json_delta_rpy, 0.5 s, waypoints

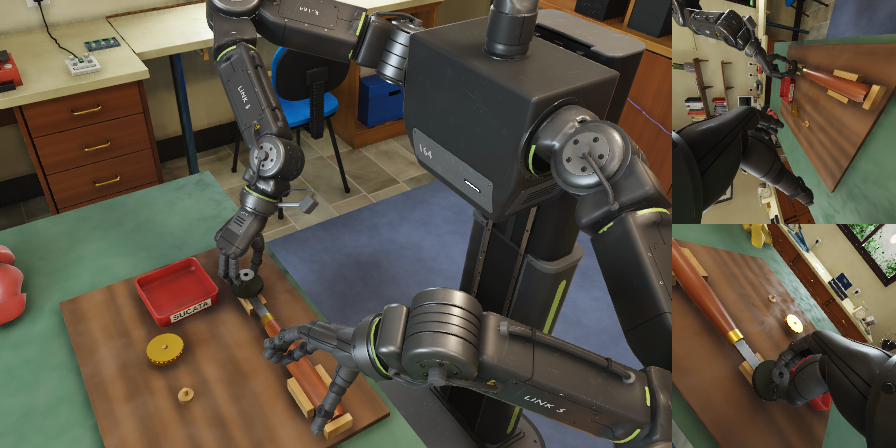R 452 -99 64, -2 -1 -100, 96 28 -2, 20, tips 12 23 104, 21 55 105, 6 56 105, -8 34 49, -18 34 44. L 515 218 178, 64 -6 -76, 9 100 0, 81, tips 13 10 103, 18 -89 104, 3 -90 105, -11 -90 102, -24 -88 86. Base. Camera 684 566 723, -41 -67 -62, -86 51 1

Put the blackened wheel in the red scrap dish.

{"right": {"position": {"x": 2.2, "y": -2.2, "z": 3.7}, "rotation": {"roll": 0.4, "pitch": -1.0, "yaw": 52.5}, "grip": 0.07, "thumb": {"thumb_x": 2.3, "thumb_y": 14.7, "thumb_z": -3.9}, "index": {"index_x": -1.5, "index_y": -9.2, "index_z": -2.7}, "middle": {"middle_x": -0.2, "middle_y": -6.6, "middle_z": -2.4}, "ring": {"ring_x": -0.4, "ring_y": 0.5, "ring_z": -1.0}, "little": {"little_x": 0.2, "little_y": 0.4, "little_z": -0.5}}, "left": {"position": {"x": -0.4, "y": 1.1, "z": -0.2}, "rotation": {"roll": 0.1, "pitch": 0.0, "yaw": 0.0}, "thumb": {"thumb_x": 0.0, "thumb_y": -0.1, "thumb_z": 0.0}, "index": {"index_x": 0.0, "index_y": 0.1, "index_z": 0.0}}}
